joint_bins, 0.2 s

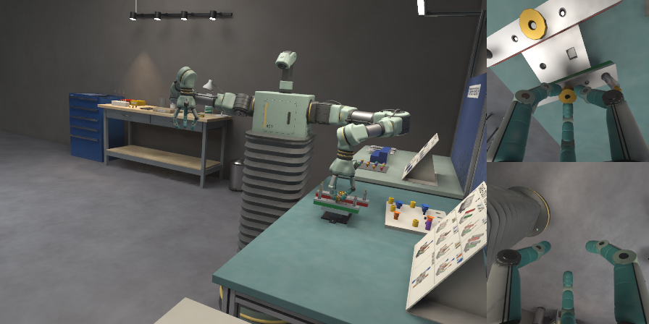R joints 122 88 -94 129 -127 143 -102, 283 -421 270, 0 0 -100, 1 -100 0, 63, tips 0 -39 147, 34 20 147, -34 20 147. L joints 94 64 -103 108 -118 92 108, 455 354 103, 3 -4 -100, -2 100 -4, 24, tips 0 20 146, 18 -10 146, -18 -10 146. Torso joints 407. Base. Camera 1818 453 513, -92 -33 -23, -36 93 7

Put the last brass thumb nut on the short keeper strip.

128 128 128 128 128 128 128 112 128 128 128 128 128 128 128 128 128 127 128 128 128 128 127 129 16 128 128 128 128 128 128 128 128 128 128 128 128 128
